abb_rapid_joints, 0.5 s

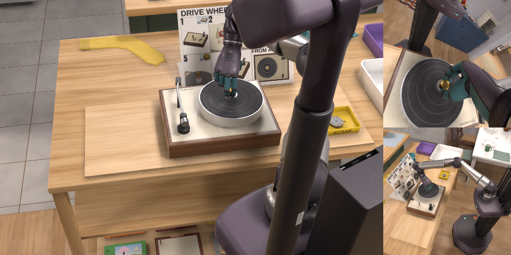R joints 43 78 71 47 -41 111 -132, 567 -163 157, -1 0 -100, -72 70 0, 24, tips 15 28 125, 24 66 126, 6 66 126, -10 40 66, -21 39 60. Torso joints 711. Base. Camera -392 533 1112, 63 -36 -69, -50 -87 0
MoveAbsJ [43.2,78.1,70.7,47.0,-41.3,110.6,-131.6], vmax, fine, tool0;
g_MoveTo 23.6;
Set_thumb [15.4,27.5,124.6];
Set_index [24.1,66.3,125.7];
Set_middle [6.2,65.9,125.7];
Set_ring [-9.9,39.9,65.8];
Set_little [-21.4,38.8,59.6];
Set_torso [711.0];
Set_base [0.0,0.0,0.0];

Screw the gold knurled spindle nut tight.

MoveAbsJ [44.6,77.8,71.0,48.5,-40.2,108.6,-128.9], vmax, fine, tool0;
g_MoveTo 2.9;
Set_thumb [20.1,66.8,105.5];
Set_index [20.6,44.1,116.9];
Set_middle [5.1,45.8,116.1];
Set_ring [-9.8,40.0,60.9];
Set_little [-20.5,40.1,55.6];
Set_base [0.1,-0.1,0.0];
